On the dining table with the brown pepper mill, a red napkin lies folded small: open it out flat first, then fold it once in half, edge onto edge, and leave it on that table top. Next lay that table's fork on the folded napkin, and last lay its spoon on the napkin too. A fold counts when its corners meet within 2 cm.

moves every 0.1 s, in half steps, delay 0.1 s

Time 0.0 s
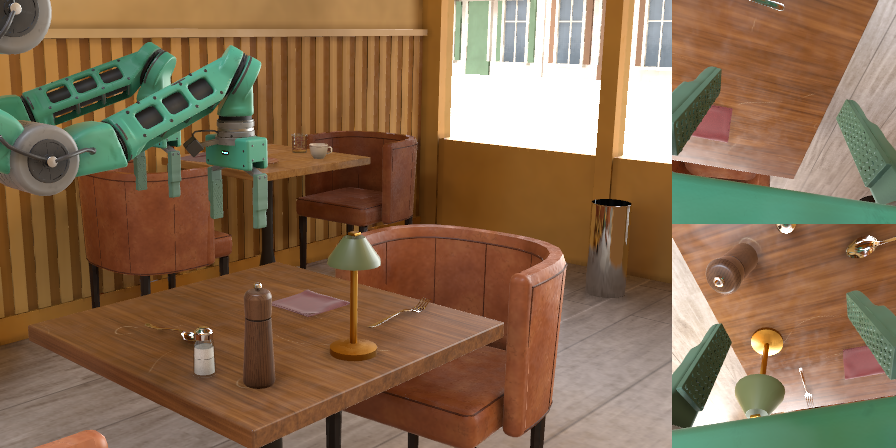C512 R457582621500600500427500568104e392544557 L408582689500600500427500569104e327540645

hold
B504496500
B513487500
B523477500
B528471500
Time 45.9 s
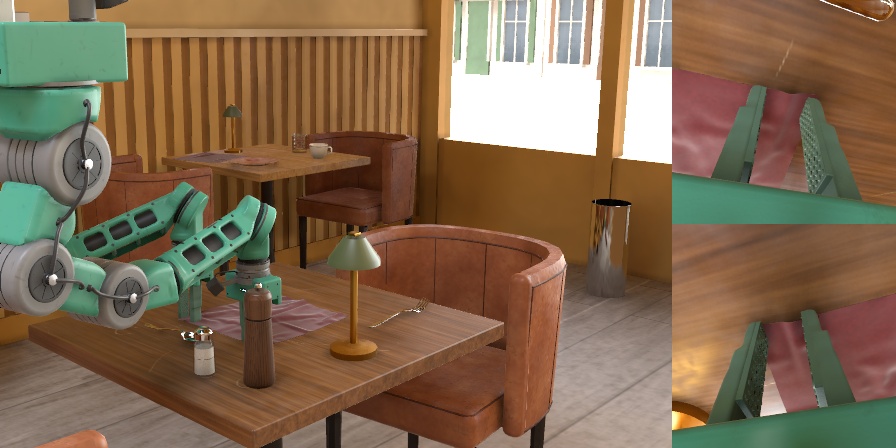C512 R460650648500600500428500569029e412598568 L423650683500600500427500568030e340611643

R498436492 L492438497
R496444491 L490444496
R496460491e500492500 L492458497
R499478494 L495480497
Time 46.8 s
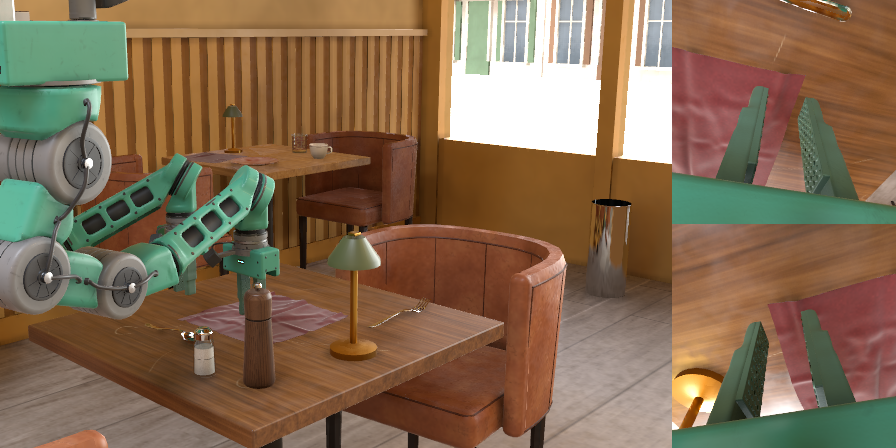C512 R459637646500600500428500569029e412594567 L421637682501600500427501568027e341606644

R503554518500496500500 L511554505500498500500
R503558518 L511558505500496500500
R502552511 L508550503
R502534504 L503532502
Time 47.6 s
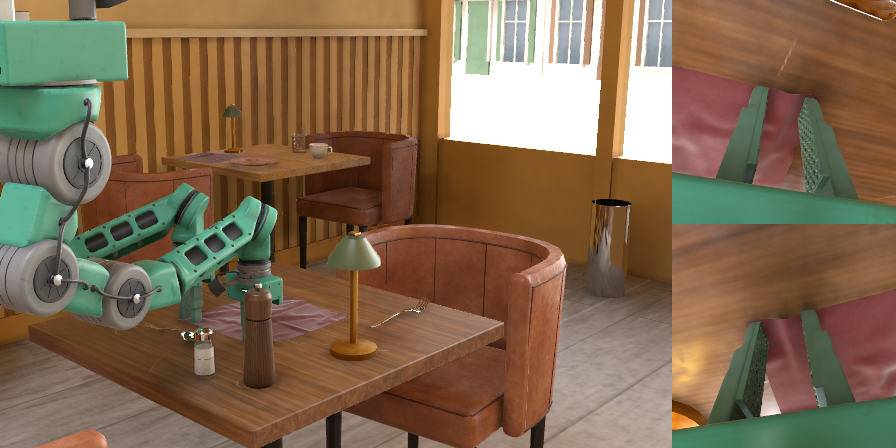C512 R460652650500600500426500568029e412599569 L423652683500600500426501567027e341611643

hold
R498506499500500500496
R499506497500500500508
R499504497
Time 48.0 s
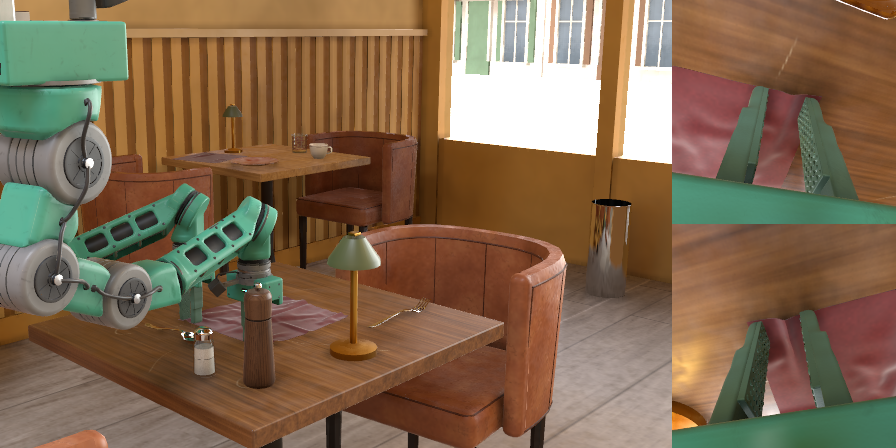C512 R460652651500600500426500568025e413599569 L424652684501600500426500567027e341611643

hold
hold
R497506498500500500496 L501504498500500500496
R494506501500500500490 L502504497500500500490
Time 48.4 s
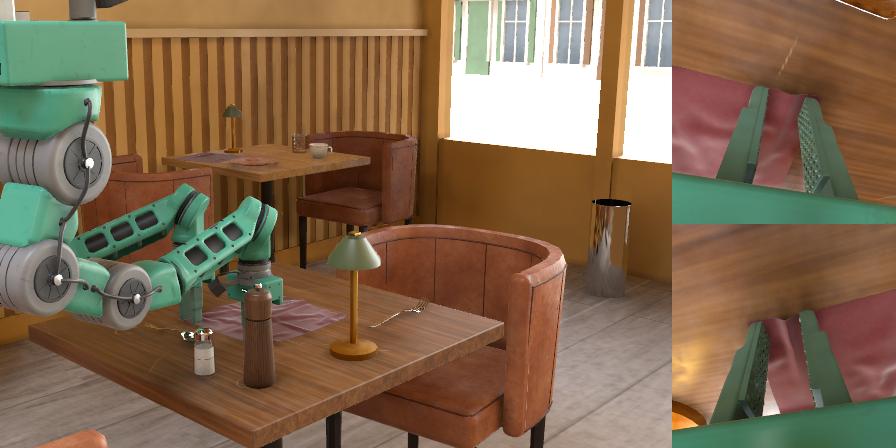C512 R460652650500600500426500568027e412599569 L424652684500600500426500567027e341611643

R493508503 L503504495
R493508503497500501490 L503506495500500500490
R493508500497500501490 L503506495
R494506501500500500491 L504506493500500500490
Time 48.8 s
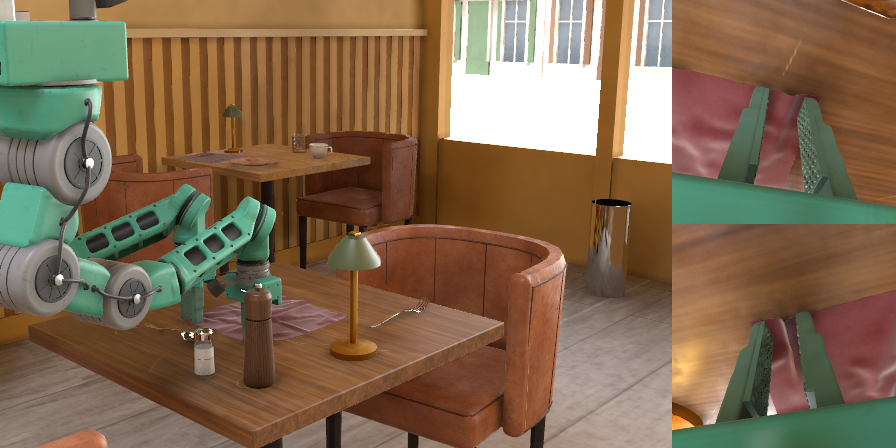C512 R460653651500600500426500567018e412599570 L424653683500600500425500567023e341611643

R494506501 L504504493500500500491
R494506501500500500495 L503506492499500502491
R494506501 L504506493499500502491
R494504501 L503506495498500499492
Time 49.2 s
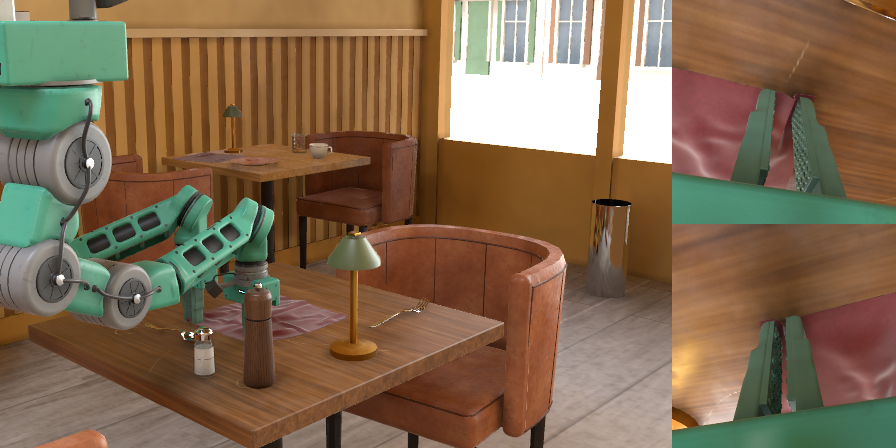C512 R459653652500600500426500567004e412599570 L425653682500600500425500567015e342611643

L500504496498500499495
L498504499500500500500
R497502501 L498502499
R500498500 L500496500
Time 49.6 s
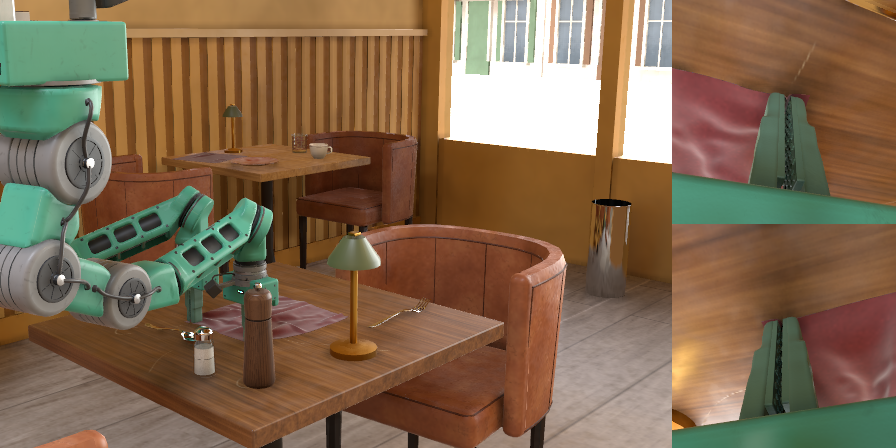C512 R458653652501600500426500567002e412599570 L426653682500600500425500567002e342611643

R504482505 L506480506
R510464511 L510464511
R512458515 L513458513
R511466512 L510466511
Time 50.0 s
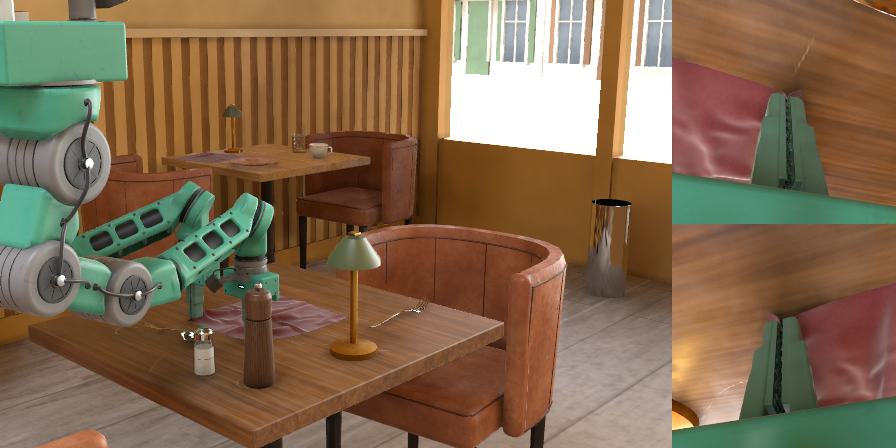C512 R459650653500600500426500567002e413597571 L426650683500600500426500567002e344610644

R504482505 L506482506
hold
hold
L500498500
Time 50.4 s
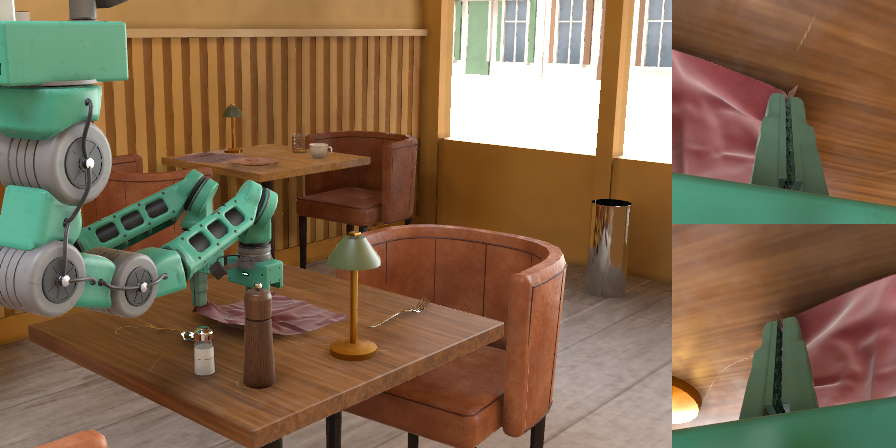C512 R460645655500600500426500567002e414595573 L428645684500600500426500567002e346608645

L500498500
R502494501 L500494500
R503482502 L503482502
R507460507501500498500 L507462507501500498500
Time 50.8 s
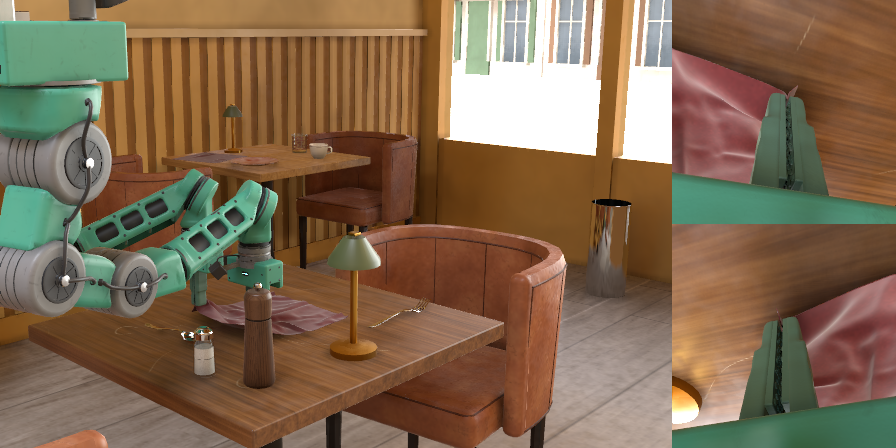C512 R460645655500600500426501567002e414595573 L428645684500600500426500567002e346608645

R512436510502500497500 L511436512502500497500
R513418513504500498500 L514418516504502498500
R516406512504502498500 L515406517504502498500
R518402513504502498500 L515404517504500498500
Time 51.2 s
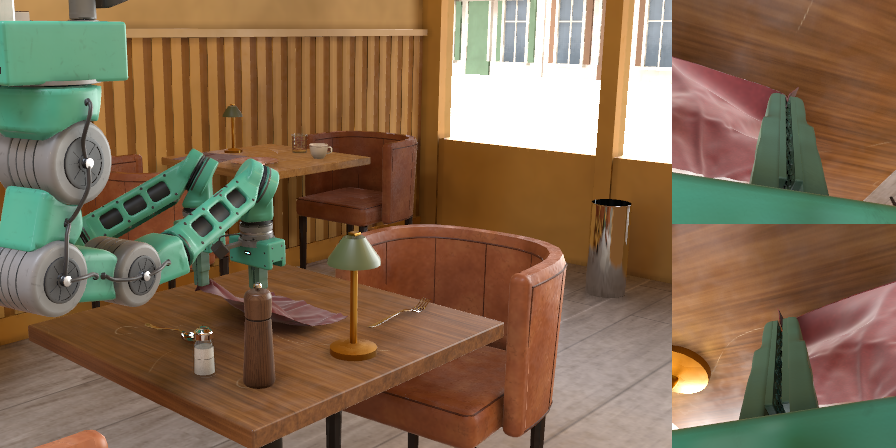C512 R462632657502600501426500567002e416590576 L430632686502600502426500567002e349603647

R516400512505502496500 L515400514505500496500
R511402509504500493500e512480522 L511402512506502494500
R507402507506500494500 L509400508507502493500
R507408507506502494500 L507406507506500494500
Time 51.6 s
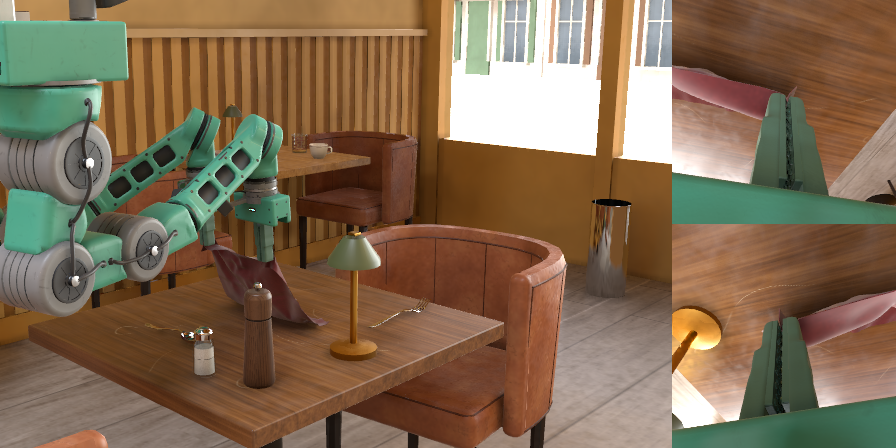C512 R465611659505600505427501568002e418583580 L433611689505600505426500568002e354590649

R508418505506502494500e509472515 L507418507506500494500
R510438506503500495500 L509438508505502496500
R509464508502500497500 L508464510
R511488512500500500500 L511488512
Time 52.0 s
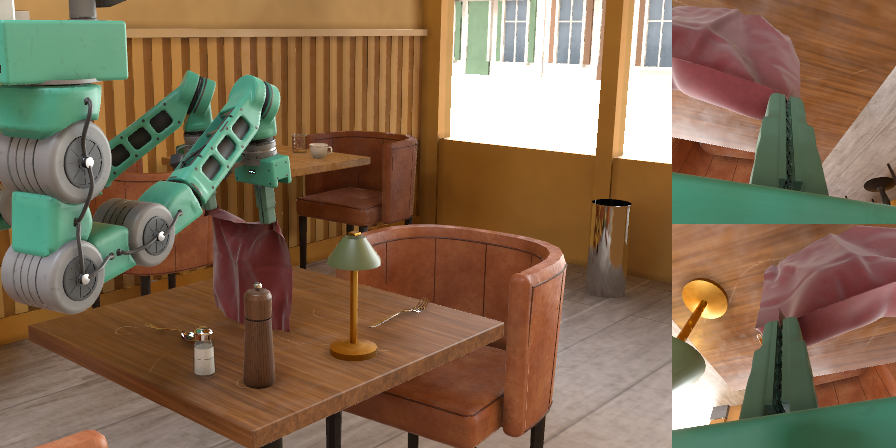C512 R467594661509599509427501569002e420577583 L435594691509599509427500568002e355578650

R517514518498500503500 L519514519498500503500
R527536529494500506500 L527536529494500506500
R537554540493500507500e527500536 L537554540494500506500e531498526
R544566547494500506500e527494536 L544566547495498504500
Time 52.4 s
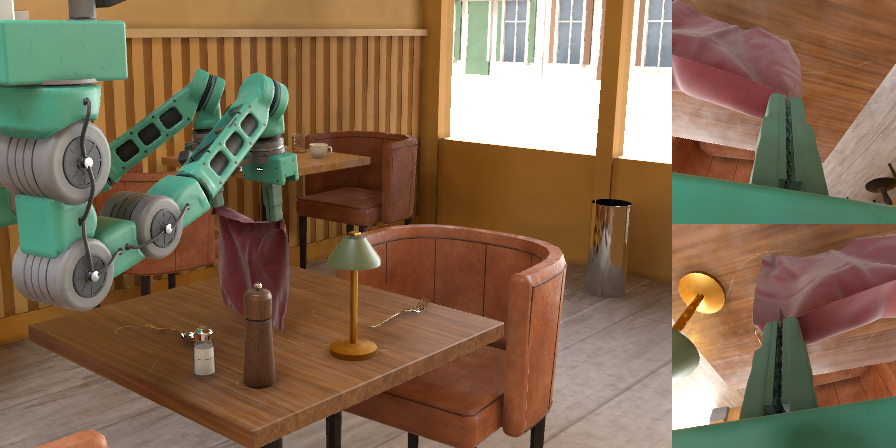C512 R471596664507599507427501569002e423575587 L439596695507599507427500569002e359577653

R546570550 L549570550
R550570553502500497500 L550570553501500498500
R555564556506500494500 L552562556504500493500
R554568557509500494500 L554568557507500493500
